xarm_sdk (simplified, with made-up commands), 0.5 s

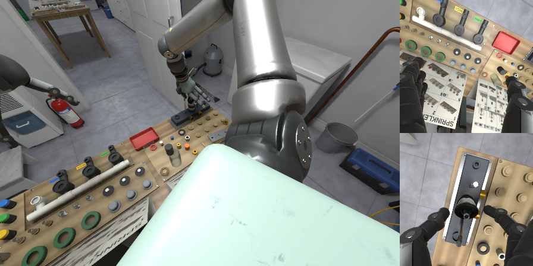R 479 -570 117, -3 -29 -96, -100 1 3, 55, tips 0 -37 145, 23 103 129, 0 36 146, -23 103 129. L 557 -67 363, 0 0 -100, 0 -100 0, 126, tips 0 76 145, 23 -74 147, 0 -74 147, -23 -74 147. Camera 96 -67 621, 33 -52 -79, -84 -54 0
right.set_servo_cartesian([479.2, -570.3, 117.1, 178.2, -17.0, -89.8])
right.set_gripper_position(370)
right.move_thumb(0.0, -36.9, 145.1)
right.move_index(23.0, 102.5, 128.9)
right.move_middle(0.0, 35.7, 146.2)
right.move_ring(-23.0, 102.6, 128.9)
left.set_servo_cartesian([556.6, -67.4, 362.9, -179.8, 0.1, 0.0])
left.set_gripper_position(850)
left.move_thumb(0.0, 75.8, 144.9)
left.move_index(23.0, -74.1, 146.5)
left.move_middle(0.0, -74.1, 146.5)
left.move_ring(-23.0, -74.1, 146.5)

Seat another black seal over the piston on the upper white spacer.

right.set_servo_cartesian([479.4, -567.2, 112.8, 176.4, -30.7, -89.0])
right.set_gripper_position(374)
right.move_thumb(0.0, -37.1, 145.1)
right.move_index(23.0, 102.1, 129.2)
right.move_ring(-23.0, 102.9, 128.6)
left.set_servo_cartesian([556.8, -67.2, 362.9, -179.9, 0.1, 0.0])
